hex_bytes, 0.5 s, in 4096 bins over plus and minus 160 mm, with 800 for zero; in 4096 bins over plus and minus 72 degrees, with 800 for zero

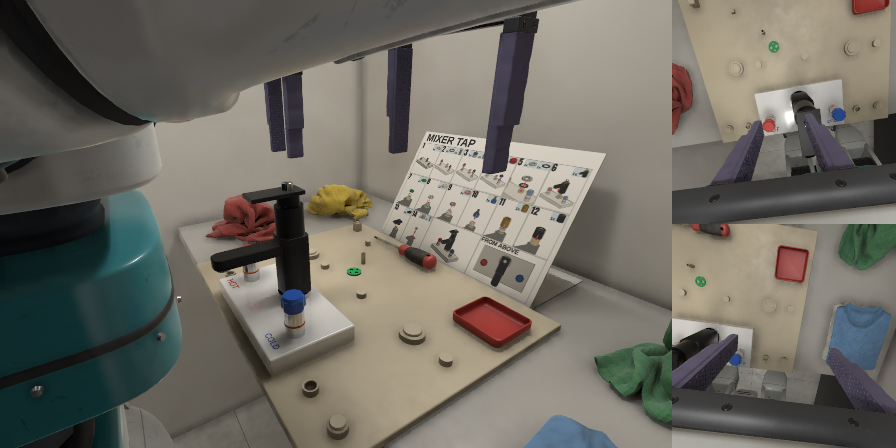R 115 69 395, 0 100 0, 53 0 -85, 128. L -83 91 580, 0 100 1, 51 1 -86, 59. Base. Camera 382, -1 36 93, 100 2 0

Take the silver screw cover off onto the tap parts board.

8008008008008008000007219E38F57FE8007DEBBF800800800
